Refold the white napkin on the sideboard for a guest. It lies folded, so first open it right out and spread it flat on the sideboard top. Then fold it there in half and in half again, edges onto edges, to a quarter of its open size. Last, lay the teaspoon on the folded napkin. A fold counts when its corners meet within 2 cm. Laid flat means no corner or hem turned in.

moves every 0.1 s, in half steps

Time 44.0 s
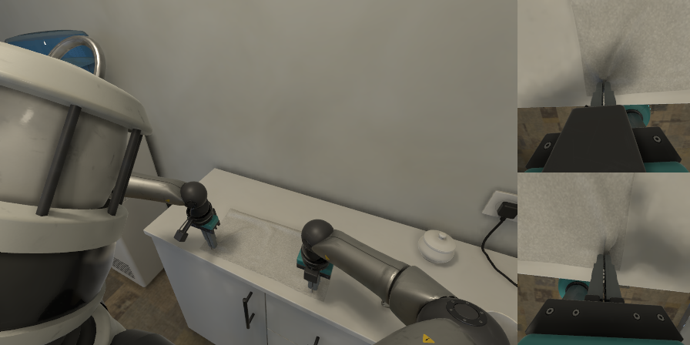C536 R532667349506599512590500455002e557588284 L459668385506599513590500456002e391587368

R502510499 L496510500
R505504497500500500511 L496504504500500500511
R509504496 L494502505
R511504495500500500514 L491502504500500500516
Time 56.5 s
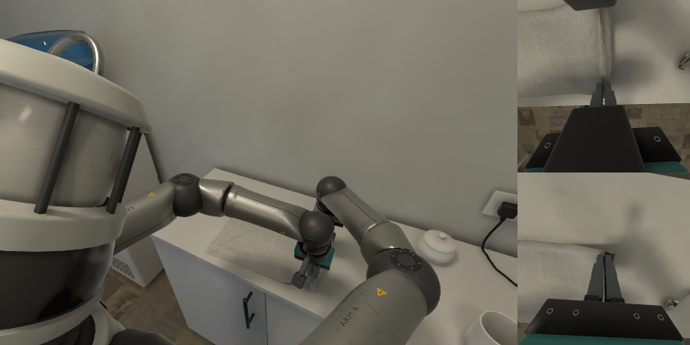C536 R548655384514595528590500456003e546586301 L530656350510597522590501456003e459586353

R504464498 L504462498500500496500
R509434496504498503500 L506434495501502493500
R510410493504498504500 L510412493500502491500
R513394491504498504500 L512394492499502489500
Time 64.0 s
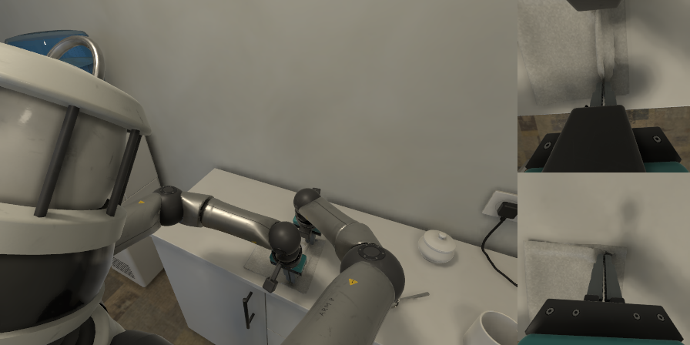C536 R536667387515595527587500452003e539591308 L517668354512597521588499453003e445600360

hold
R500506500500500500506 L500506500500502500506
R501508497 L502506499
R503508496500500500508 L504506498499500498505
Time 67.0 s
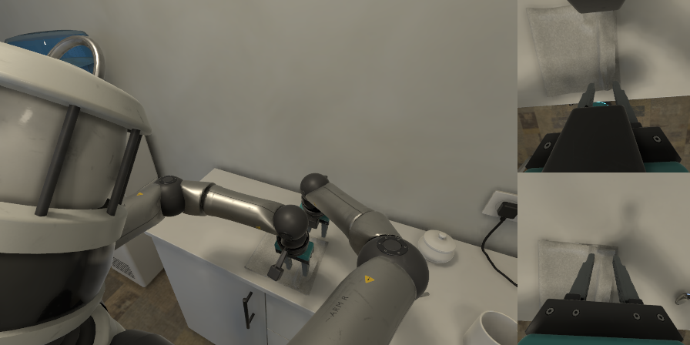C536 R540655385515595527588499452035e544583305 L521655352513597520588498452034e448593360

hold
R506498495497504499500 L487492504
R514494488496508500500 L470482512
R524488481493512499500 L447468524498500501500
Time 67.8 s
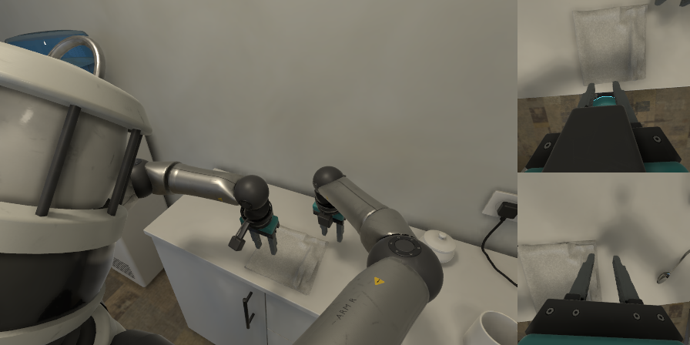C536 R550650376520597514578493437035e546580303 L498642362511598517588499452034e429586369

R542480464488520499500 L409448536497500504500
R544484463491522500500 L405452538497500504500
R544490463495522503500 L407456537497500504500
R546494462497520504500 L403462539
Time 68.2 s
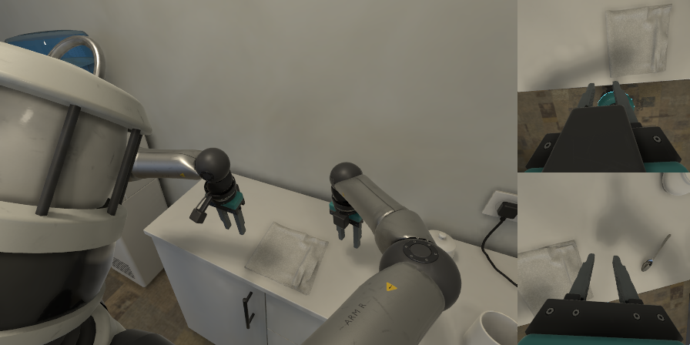C536 R560647368520598505567490426035e549578299 L478632370509598516588500452034e409581371

R546496462501520502500 L403466539499500503500
R546498462502520504500 L399468539
R546502462503520505500 L401468538
R547504459504522504500 L409472536
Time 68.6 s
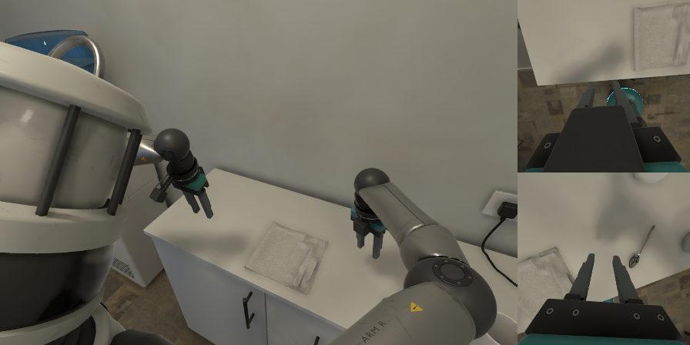C536 R570647359518598504555494417035e553578292 L457625379509598515588500452034e387578367

R550508457504524503500 L420476533
R560518450503528505500 L442482522
R566526445502530508500 L465488515
R571534440502532508500 L486496507
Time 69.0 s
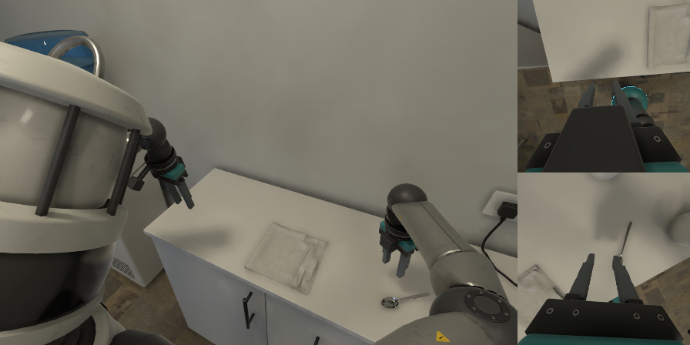C536 R583651348514599503536497407035e558580283 L446621383509598515588500452034e376578362

R564534444502530508500 L496500502
R552528456503524505500
R535518472502514504500
R515510486501506502500 L500500500
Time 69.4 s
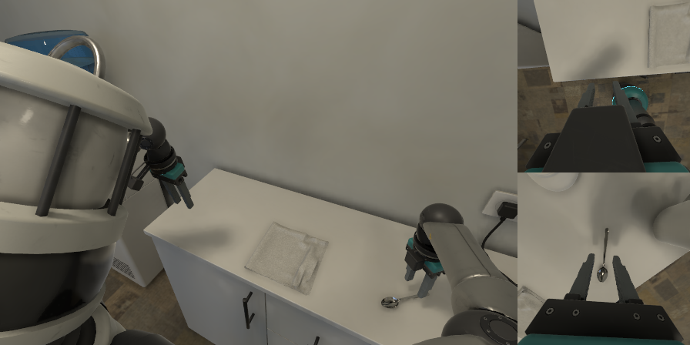C536 R592656339510599502522500402035e559583278 L446621383509598515588500452034e376578362

R504502496500502500500
R500500500
hold
R500502500500500500494
R502516499
R502532499
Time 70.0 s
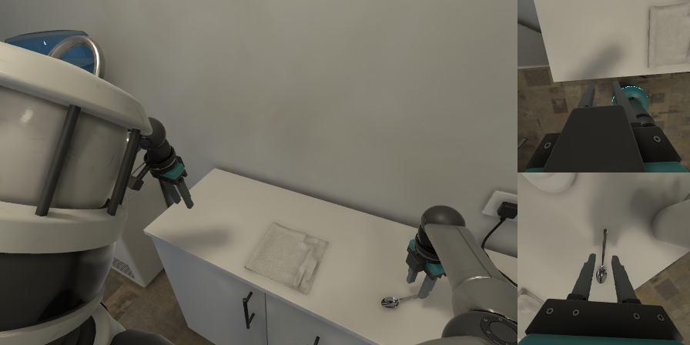C536 R593657339510599502521500402029e560584278 L446621383509598515588500452034e376578362

R503546501
R504550498
R502542499
R500528500
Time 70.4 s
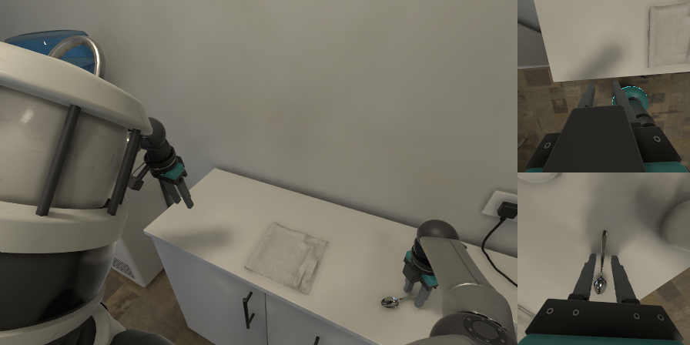C536 R593667339510599502521500402029e558589280 L446621383509598515588500452034e376578362

hold
R500504500
hold
R500504500500500500493
hold
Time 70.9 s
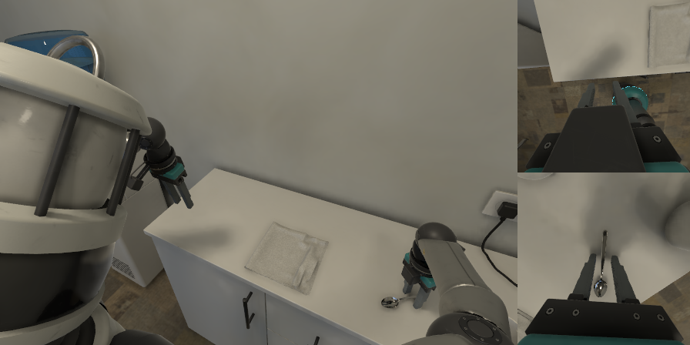C536 R593668339511599502521500402028e558589280 L446621383509598515588500452034e376578362

R500504500500500500493
R498504501500500500493
hold
R500504500500500500494
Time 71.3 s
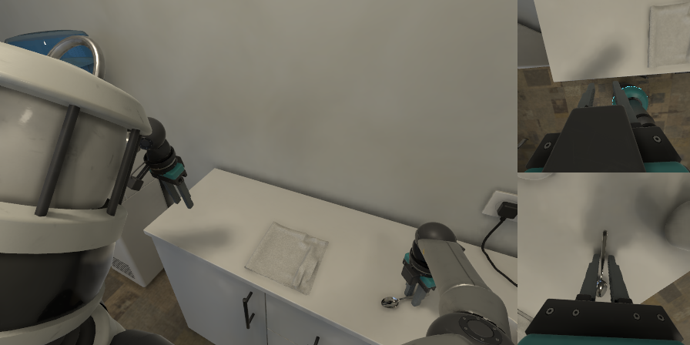C536 R593668339511599502521500402016e558589280 L446621383509598515588500452034e376578362

hold
R500504500500500500496
hold
R500504500500500500497
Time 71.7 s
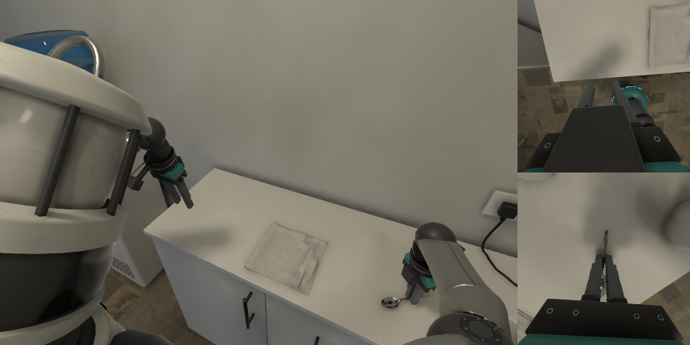C536 R593668339511599502521500402007e558589280 L446621383509598515588500452034e376578362

hold
hold
R500490500
R500468500
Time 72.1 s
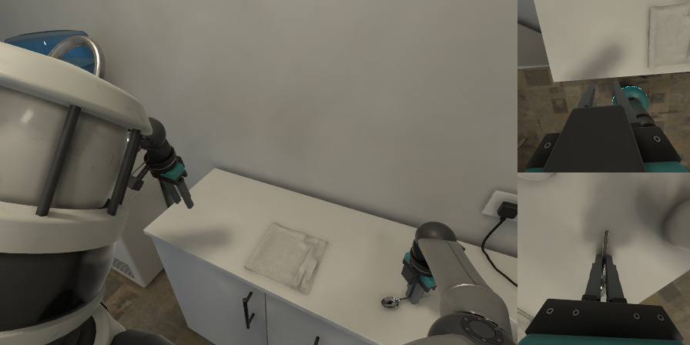C536 R593667339511599502521500402006e558589280 L446621383509598515588500452034e376578362

R503446501e506470490
R500440500e506464490
R500454500
R500478500
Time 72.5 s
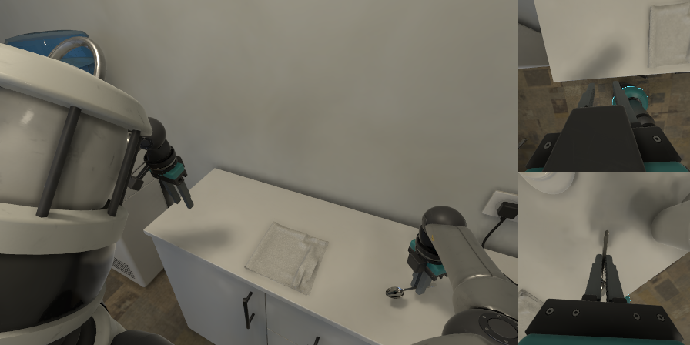C536 R593656339511599502521500402006e560583278 L446621383509598515588500452034e376578362

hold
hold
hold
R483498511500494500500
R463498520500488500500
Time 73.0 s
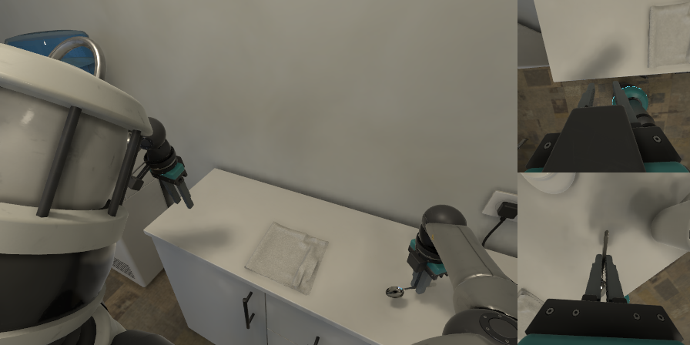C536 R592656340511599502523500403006e559583278 L446621383509598515588500452034e376578362

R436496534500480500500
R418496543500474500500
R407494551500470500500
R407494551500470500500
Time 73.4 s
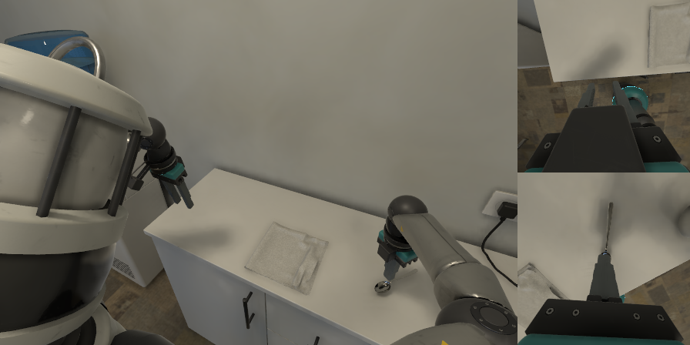C536 R576655349510599504540500408000e558582281 L446621383509598515588500452034e376578362

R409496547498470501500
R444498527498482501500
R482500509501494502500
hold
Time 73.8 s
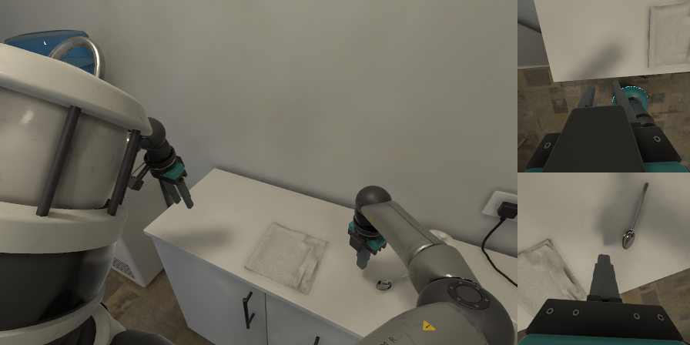C536 R564655355510599505552499415000e556582286 L446621383509598515588500452034e376578362

hold
hold
R517502498501504497529
R538506497504508494500
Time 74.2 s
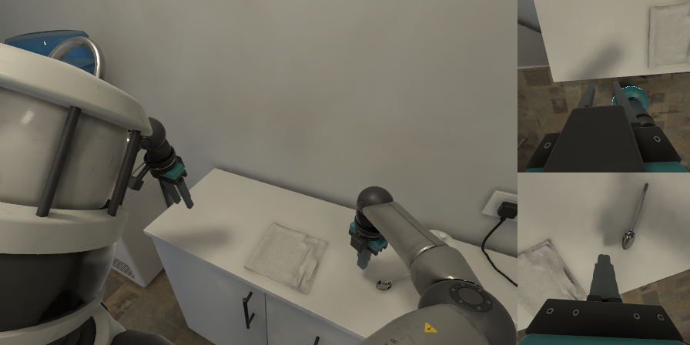C536 R565655355510599506551500414000e556582286 L446621383509598515588500452034e376578362

R564510495505512491500
R582512495505514488500
R588514497506514486500
R581520496507514488500
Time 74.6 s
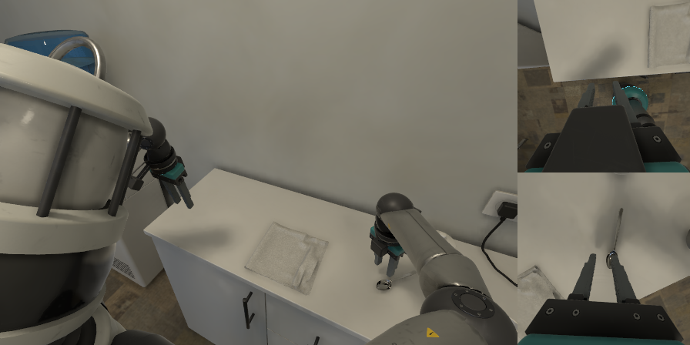C536 R581657354519598508543499410029e557584285 L446621383509598515588500452034e376578362

R561532497505510491500
R539540498502506495500
R520534499
R507522501
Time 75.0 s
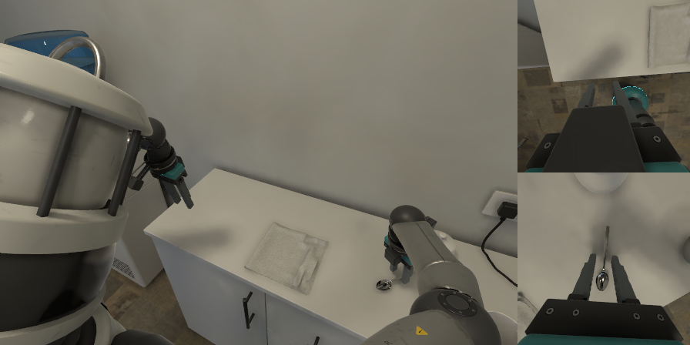C536 R591664353523597509538499407029e556588287 L446621383509598515588500452034e376578362

R500512500
R500504500
hold
hold
R500502500
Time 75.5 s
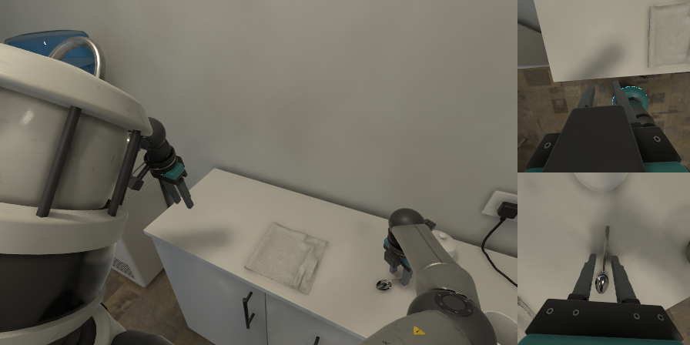C536 R591666353523597509538499407029e555589287 L446621383509598515588500452034e376578362

R500504500
R500506500
R500506500
R500508500
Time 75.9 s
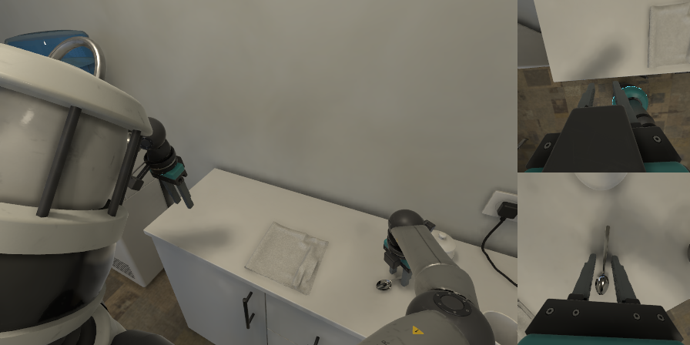C536 R591667353523597509538499407029e555589287 L446621383509598515588500452034e376578362

R500508500
R500506500
R498506501
R500500500
hold
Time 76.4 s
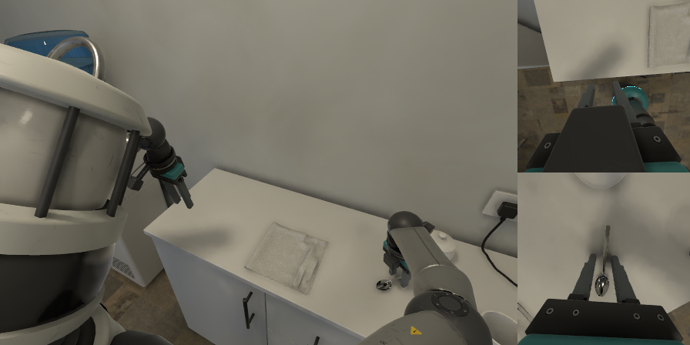C536 R591668353523597509538499407029e555590288 L446621383509598515588500452034e376578362

hold
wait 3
R500500500500500500492
R498500501
hold
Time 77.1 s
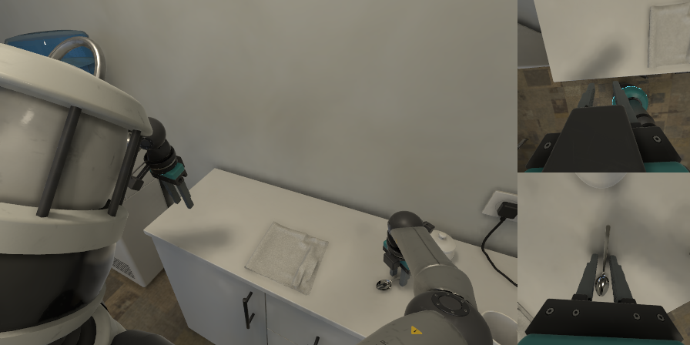C536 R591668353523597509538499407021e555590288 L446621383509598515588500452034e376578362

R500500500500500500492
hold
R500500500500500500495
hold
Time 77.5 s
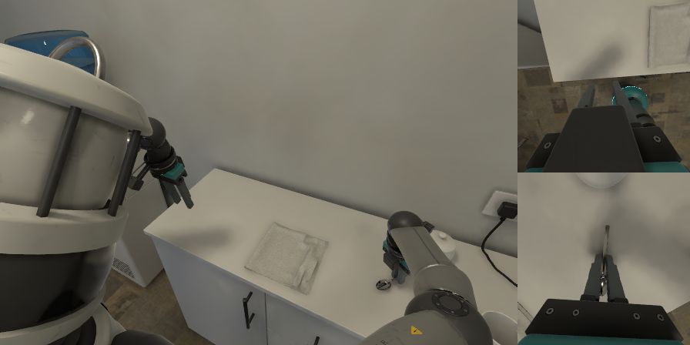C536 R591668353523597509538499407007e555590288 L446621383509598515588500452034e376578362

R500500500500500500497
hold
hold
hold
R500488500
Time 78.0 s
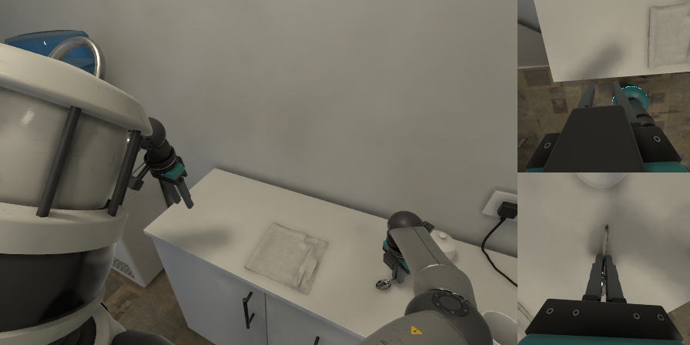C536 R591668353523597509538499407006e555590288 L446621383509598515588500452034e376578362

R500470500
R502456499
R502454499
R500466500
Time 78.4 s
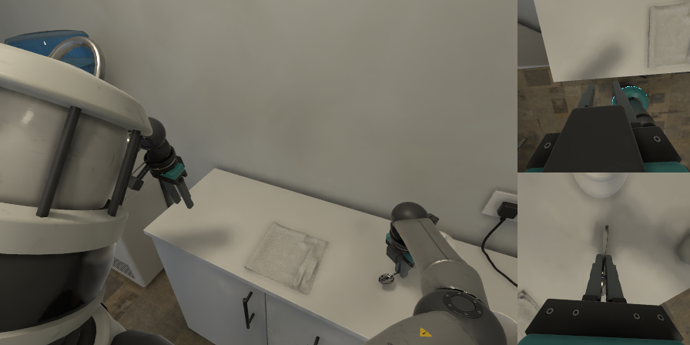C536 R591660353523597509538500407006e556586286 L446621383509598515588500452034e376578362

R498484501
hold
hold
R488500504500496500500
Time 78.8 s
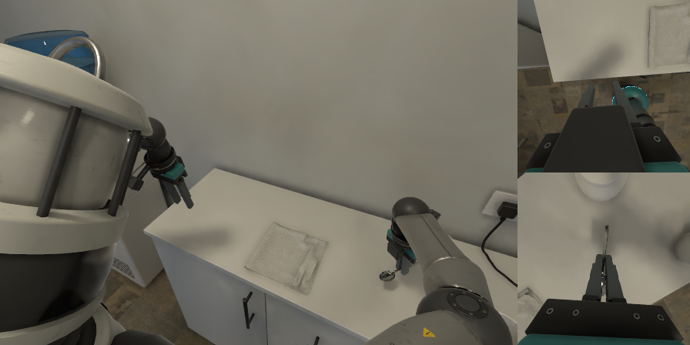C536 R591658353523597509538499407006e556585286 L446621383509598515588500452034e376578362

R473500509500492500500
R453498517500488500500
R435498521500482500500
R425498524500478500500
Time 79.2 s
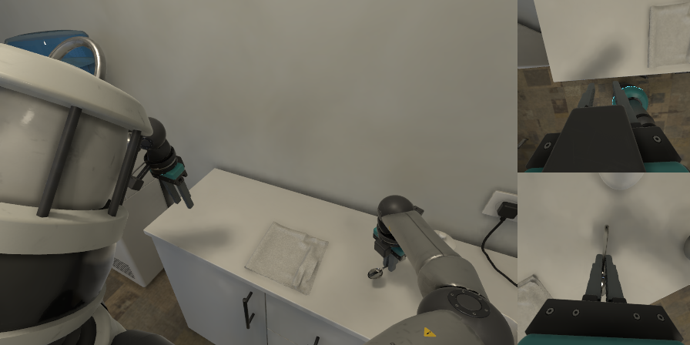C536 R581658357523597511546499411006e557584286 L446621383509598515588500452034e376578362

R423498525499478503500
R421498526499480503500
R419498526500480500500
R421498526500478500500
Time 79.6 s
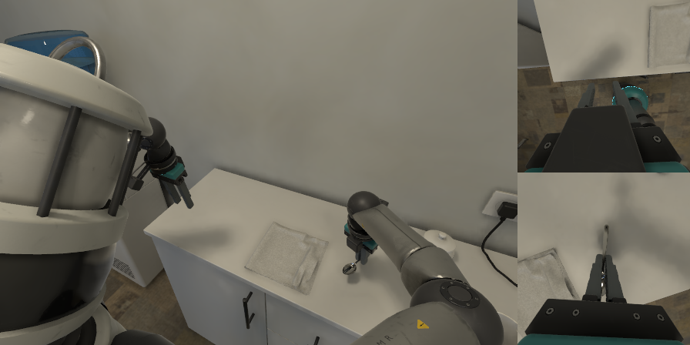C536 R564657362520597514560499420006e555584289 L446621383509598515588500452034e376578362

R424498527501478502500
R422498527501478502500e486494525
R421500526498478501500e480492532
R421498526498478501500
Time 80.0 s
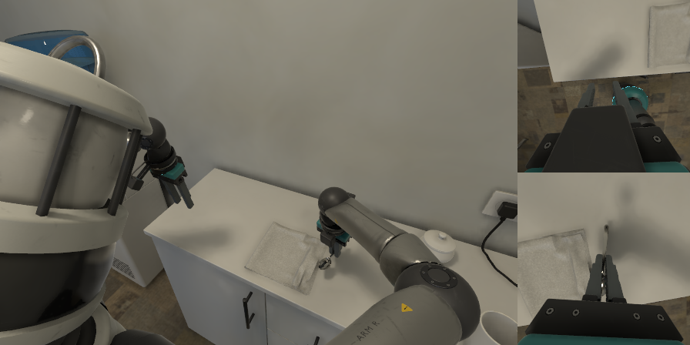C536 R547657368517597517572499431006e552583294 L446621383509598515588500452034e376577362

R421500526500480500500
R421500526500478500500
R423498525500478500500
R425502524501480502500
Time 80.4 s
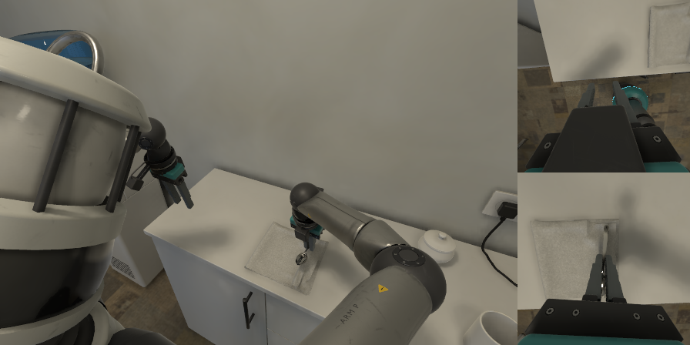C536 R531657374514597519583499444006e546583302 L446621383509598515588500452034e376577362

R431508523501482502500
R447520519500488500500
R461532515500494500500
R476538510
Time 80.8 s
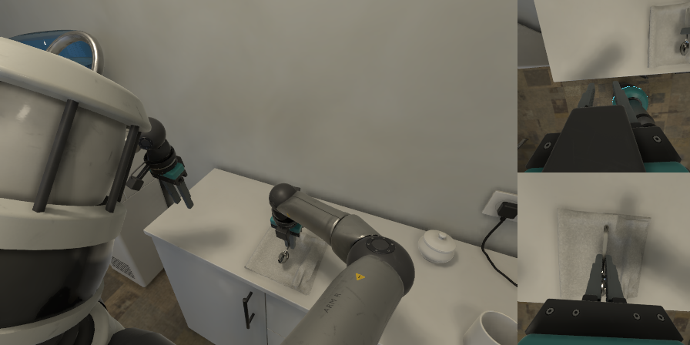C536 R518661378512597520588499452006e540586308 L446621383509598515588500452034e376577362

R489532505
R496524502
R501514502
hold
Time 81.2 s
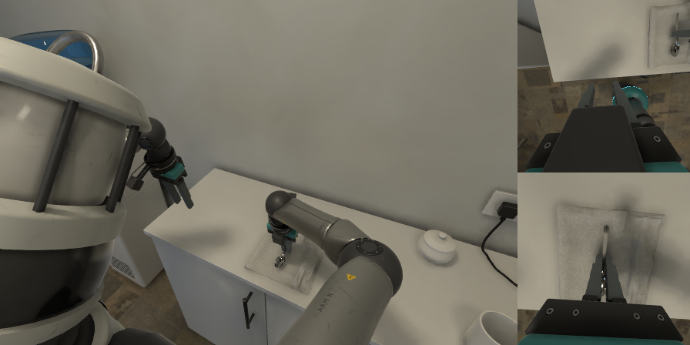C536 R517666379512597521588500452006e539589309 L446621383509598515588500452034e376577362

R500500500500498500500
R499500498
hold
R500500500500500500518
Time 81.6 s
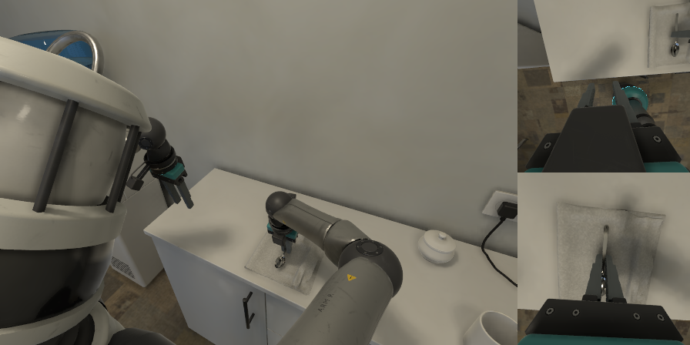C536 R517667379512597521588500453006e539589309 L446621383509598515588500452034e376577362

hold
hold
R500486500
R502470499
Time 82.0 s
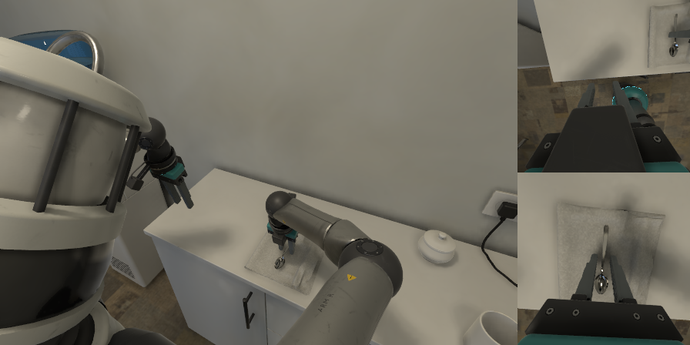C536 R517666379512597521588500453024e539589309 L446621383509598515588500452034e376577362

R507450492
R513436482
R530434461
R545436442e550456444 Le502500499
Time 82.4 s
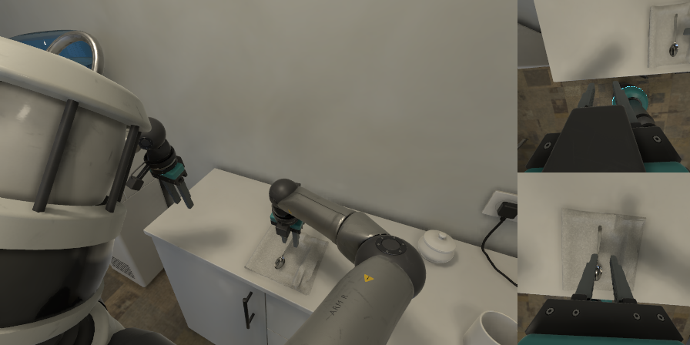C536 R520653375512597521588500453024e545582304 L446621383509598515588500452034e376577362

R554438433
R555438430
R555436430
R553442431
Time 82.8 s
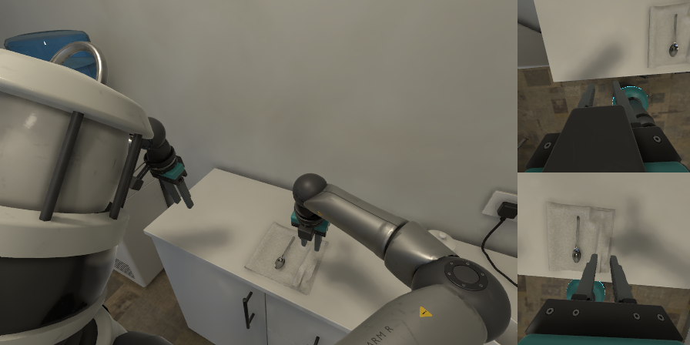C536 R532639360512597522588500452024e555574288 L446621383509598515588500452034e376577362

R543452443
R531466458
R516482479
hold
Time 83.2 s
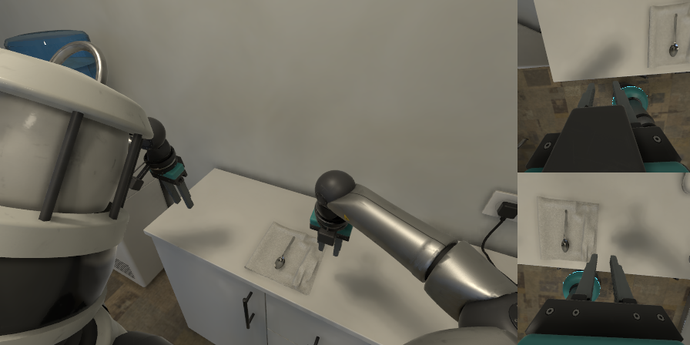C536 R538632350511597521588500453024e559572277 L446621383509598515588500452034e376577362

hold
hold
hold
hold
